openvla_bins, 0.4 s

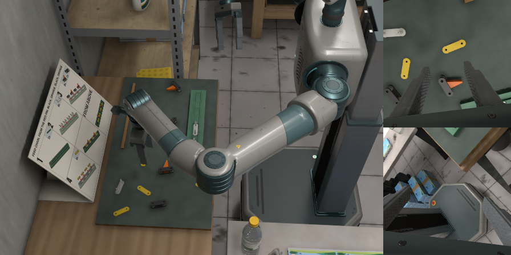R 152 -322 2004, 7 98 16, -46 -11 88, 128. L -152 86 1712, 4 61 79, 21 -78 59, 60. Base. Camera 1496, -3 -61 -79

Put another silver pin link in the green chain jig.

128 128 128 128 128 128 255 84 162 106 129 135 137 119 128 128 128
